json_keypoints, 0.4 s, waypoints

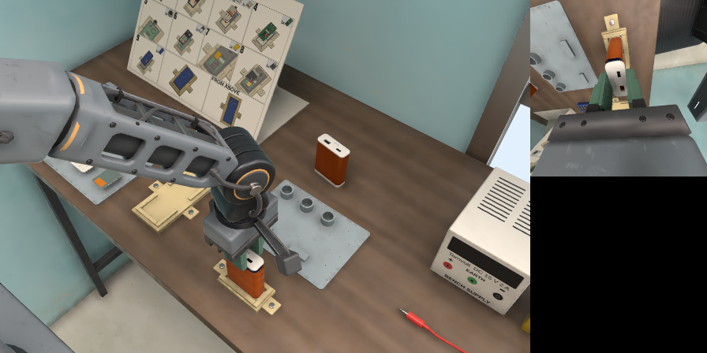R 426 -158 115, 0 0 -100, -100 7 0, 24. Camera 134 -426 732, 52 40 -75, 61 -80 -1
{"arm": {"points": [425.8, -158.6, 235.3, 447.6, -159.8, 115.3, 403.5, -156.8, 115.4]}}

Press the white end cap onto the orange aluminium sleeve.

{"arm": {"points": [427.4, -157.9, 227.2, 444.3, -158.4, 107.2, 410.0, -156.6, 107.3]}}
